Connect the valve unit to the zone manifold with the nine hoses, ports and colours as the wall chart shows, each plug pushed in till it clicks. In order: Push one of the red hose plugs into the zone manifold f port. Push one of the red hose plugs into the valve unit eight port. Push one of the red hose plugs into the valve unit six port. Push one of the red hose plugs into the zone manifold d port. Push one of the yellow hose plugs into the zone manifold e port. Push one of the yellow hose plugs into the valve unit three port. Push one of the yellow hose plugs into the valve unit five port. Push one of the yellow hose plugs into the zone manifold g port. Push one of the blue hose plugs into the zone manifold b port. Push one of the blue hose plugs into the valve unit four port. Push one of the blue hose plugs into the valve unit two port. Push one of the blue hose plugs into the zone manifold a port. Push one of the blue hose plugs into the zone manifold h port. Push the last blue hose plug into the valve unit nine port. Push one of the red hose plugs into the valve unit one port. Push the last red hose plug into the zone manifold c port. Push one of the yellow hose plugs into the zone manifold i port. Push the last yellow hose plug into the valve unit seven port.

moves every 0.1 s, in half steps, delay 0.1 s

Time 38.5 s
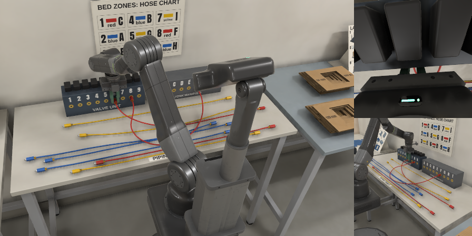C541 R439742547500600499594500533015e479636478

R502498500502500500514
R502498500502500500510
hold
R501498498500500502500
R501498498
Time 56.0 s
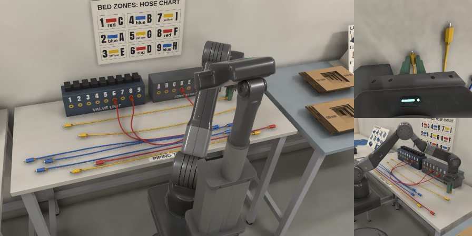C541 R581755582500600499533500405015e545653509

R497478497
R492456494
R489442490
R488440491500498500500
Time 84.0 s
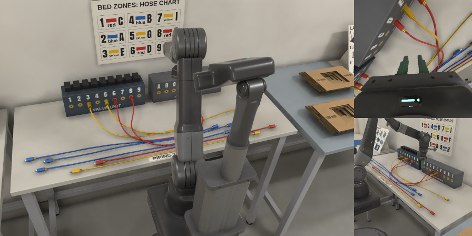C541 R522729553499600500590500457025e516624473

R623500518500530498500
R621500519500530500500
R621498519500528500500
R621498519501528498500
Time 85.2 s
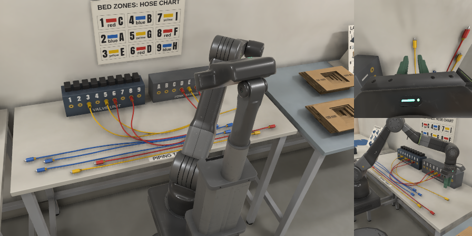C541 R598735566499600499546500411025e549640494

R512544499
R501526498500502500500
hold
hold
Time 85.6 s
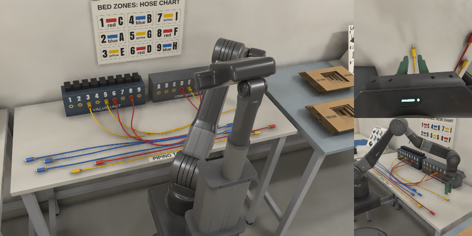C541 R601743567500600499542500409025e553644498

hold
hold
R499498496
R497498495
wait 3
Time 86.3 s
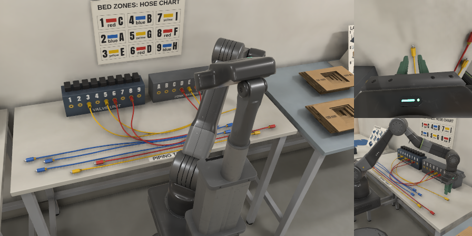C541 R600743566500600500542500409025e553644497

R499514496
R499532494
R501542496
R501542496502498500500
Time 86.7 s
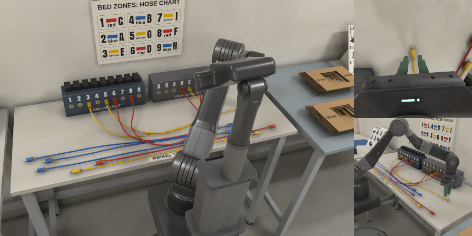C541 R600748566500600500542500409025e553645498

R501538496
R499528496
R498514499
hold
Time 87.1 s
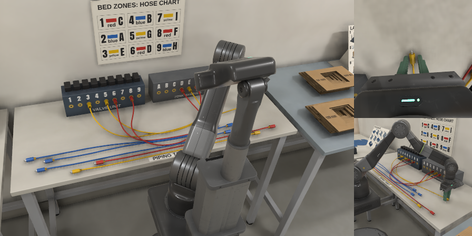C541 R601755565500600500543500410025e555648501

hold
R500498498500500500475
hold
hold
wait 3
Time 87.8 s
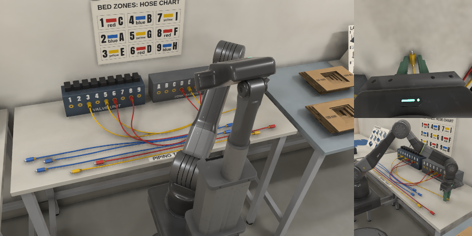C541 R601756566500600500543500410025e555648501

hold
hold
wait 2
R498478499
R493460497
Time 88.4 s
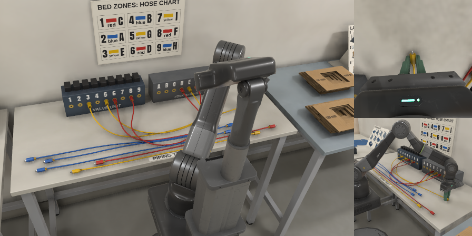C541 R601755566500600500543500410015e555648501

R491452498500492500500
R489454498500480500500
R481446498500466500500
R471440499500454500500
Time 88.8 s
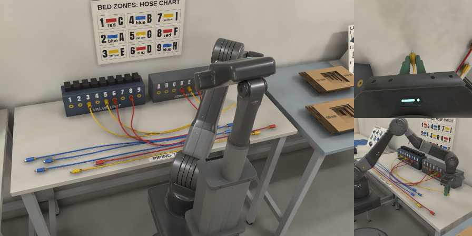C541 R599745566500600500552500415015e553644498

R457444500500448500500
R445456503500448500500
R435472503500448500500
R429484502500448500500
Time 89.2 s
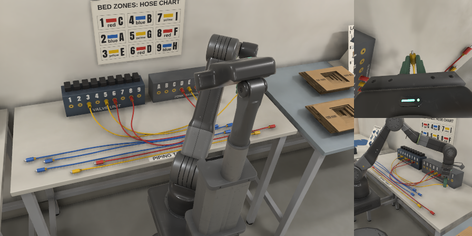C541 R589735566500600500581500441015e547639493

R427494503500448500500
R427498503500448500500
R429500502500448500500
R429500502500448500500
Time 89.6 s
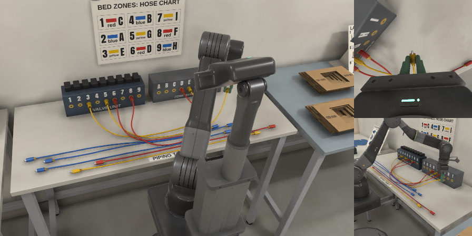C541 R573734567500600500597500477015e539635491

R429502504500448500500
R430506508500450500500
R438514515500452500500
R451520520500458502500
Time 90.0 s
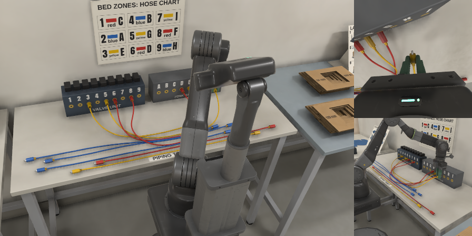C541 R558735569501600500599499516015e532634491

R469528526500474502500
R482530527500488500500
R486524530
R488512529
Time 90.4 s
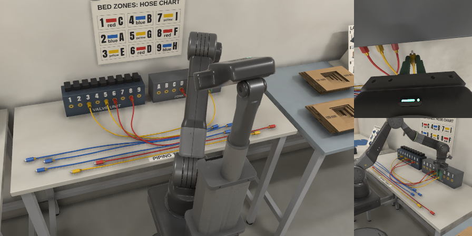C541 R552742575500600500595500533015e529638496

R492504516
R497500503
R500498498
hold
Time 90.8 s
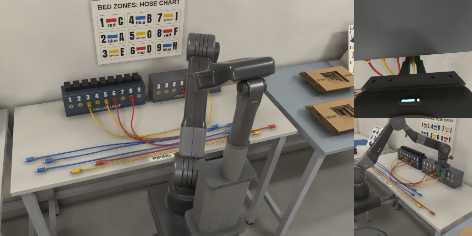C541 R550743579500600500595500532015e528641500

hold
R497498503
R492498510
R491496514
R492496516
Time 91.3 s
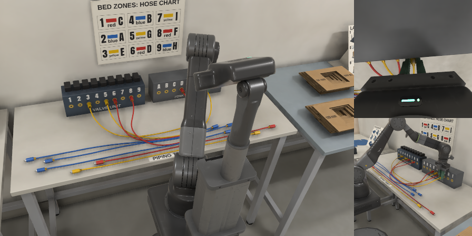C541 R550743580500600500595500532015e528641501

R492498520
R489498523
R492498518
hold
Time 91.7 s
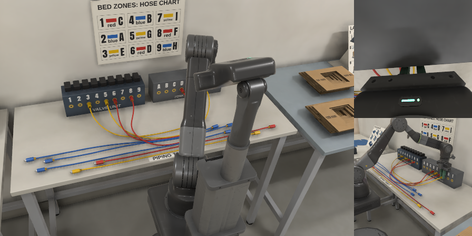C541 R548743584500600499595500532015e527644503

R497498503
R499498496
R499498494
hold
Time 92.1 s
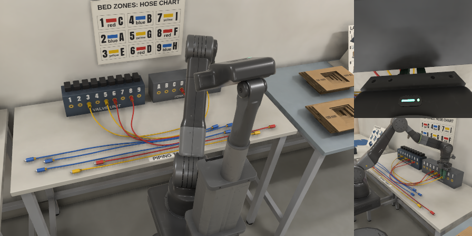C541 R548743584500600500595500532015e527644503

hold
R497498497500498500515
R497498497500498500510
hold
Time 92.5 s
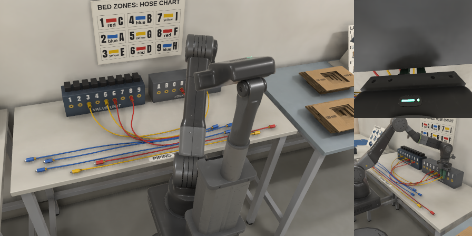C541 R548743584500600500594500533015e527644503

R499498496
hold
hold
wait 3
R501478487
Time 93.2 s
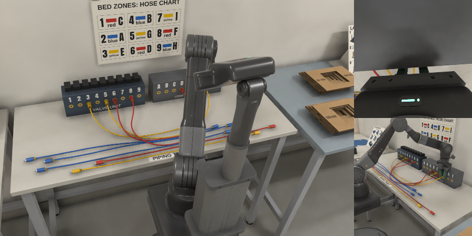C541 R548743584500600500594500533025e527643503

R505460478500502500500
R510454471500508500500
R513460468500514500500
R518462455500530500500
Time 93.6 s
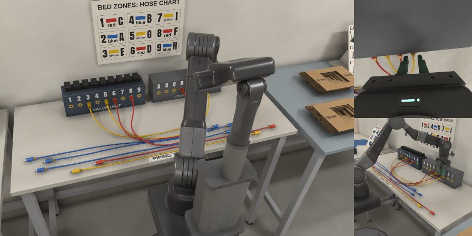C541 R550735579500600500596500529025e528639498

R525466441500546500500
R531476431500552500500
R534490426500554500500
R536496426500556500500
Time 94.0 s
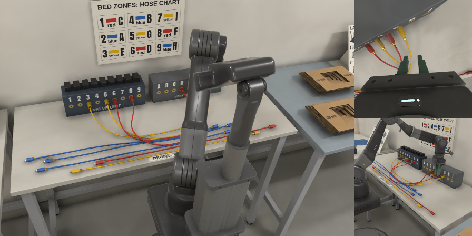C541 R556730567500600500600500496025e530632488

R538498425500556500500
R536498424500556500500
R535498422500556500500
R536500424498556500500
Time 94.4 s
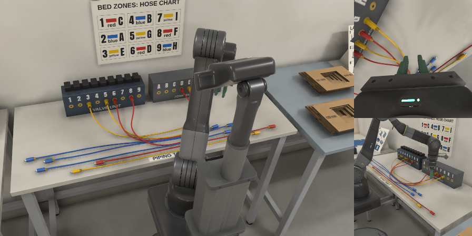C541 R564730551500600501589500455025e532626477

R536504426498556500500
R536514426500556500500
R533522431500554498500
R525536447500550498500
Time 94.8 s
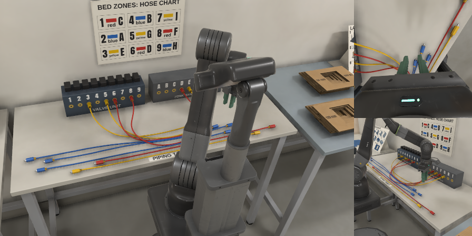C541 R573732534500600500562501422025e535622468

R514546464500542500500
R508546480500526500500
R502538491500510500500
R500522498
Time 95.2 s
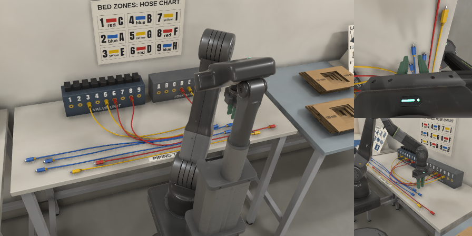C541 R576741528500600500540500408025e537622468

hold
R500498498500500498500
hold
R498498499500500500500
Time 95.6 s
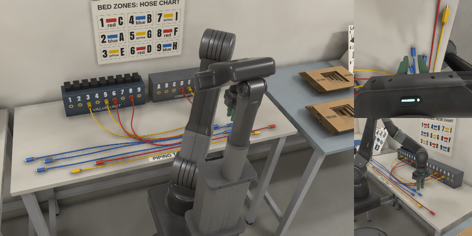C541 R576743528500600500539500408025e538623470

R498500499
R499514496
R501530494
R503540493500498500500
R501542496
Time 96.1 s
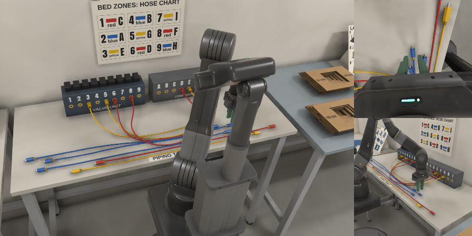C541 R576747527500600500539500408025e538624472

R500536498
R498528499
R498514499
hold
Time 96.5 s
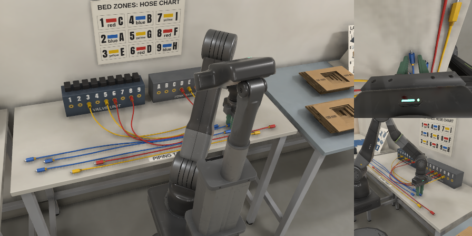C541 R576755527500600500540500408025e541627477

hold
R500498498500500500475
hold
hold
hold
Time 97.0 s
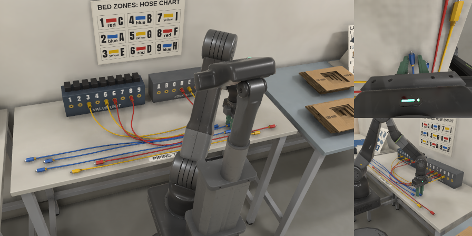C541 R576755527500600500540500408020e541627477

hold
hold
R499478502
R497458505500498500500
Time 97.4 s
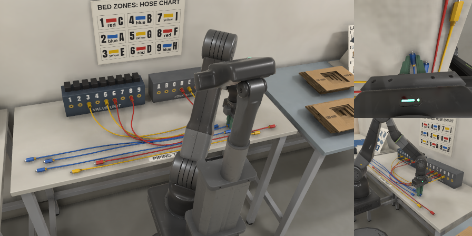C541 R576755527500600500540500408015e541627477

R494442508500488500500
R489436513500478500500
R477430526500466500500
R464432537500458500500
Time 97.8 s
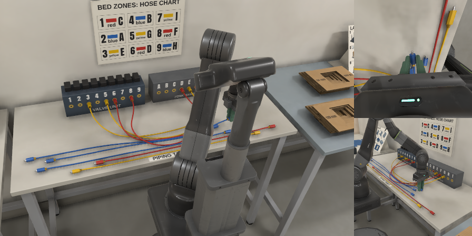C541 R575744529500600500548500412015e538624471

R442448553500452500500
R427470564500450500500
R415488567500448500500
R408496563500446502500
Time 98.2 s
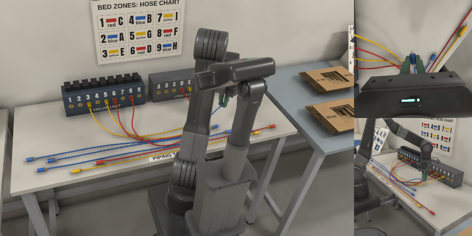C541 R564733540501600500575499434015e532623470

R401500550500446502500
R394502537500448502500
R388502522502446501500
R385500510502446500500
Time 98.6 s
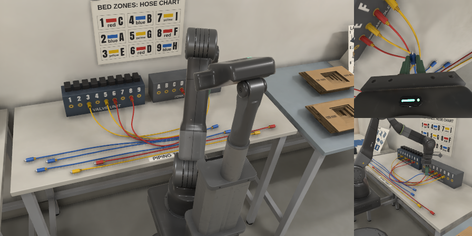C541 R542733552500600499595500469015e524625476

R387500500500448500500
R390502495500448502500
R401510499500452502500
R417518507500458502500
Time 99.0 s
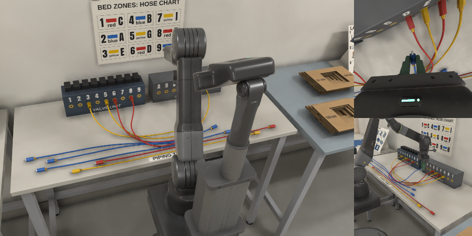C541 R518734553501600500600499509015e515625475

R443530521500472500500
R468536532500484500500
R483530535
R489516533500498502500
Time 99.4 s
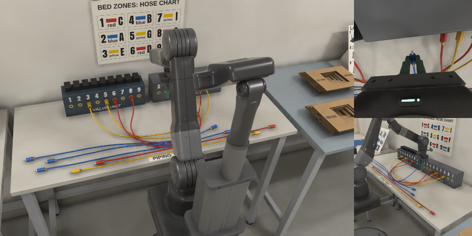C541 R504740558501600500595499532015e508629481

R494506518
hold
R500498498
hold
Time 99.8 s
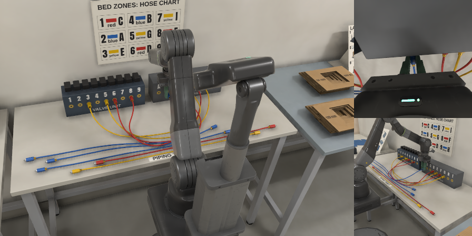C541 R503742562500600500594500533015e507632486

R500498500
R497496507
R495496514
R495498515
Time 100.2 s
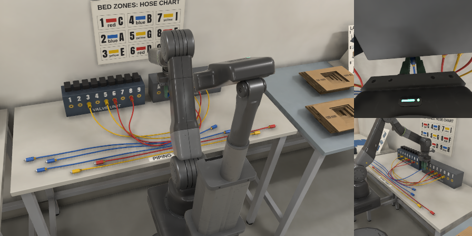C541 R502742564500600500594500533015e507632486

R496498517
R493498522
R489496525
R492498520
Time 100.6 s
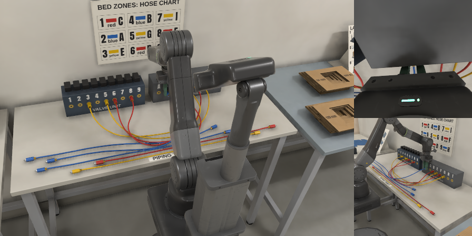C541 R501742567500600499595500533015e506634489

hold
R497498505
R500498500
R500496498
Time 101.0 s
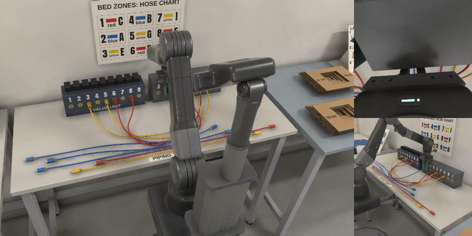C541 R501742568500600499594500533015e506635490

hold
hold
R500498498500500500500
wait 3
R500498498500500500515
R500498498500500500510
hold
hold
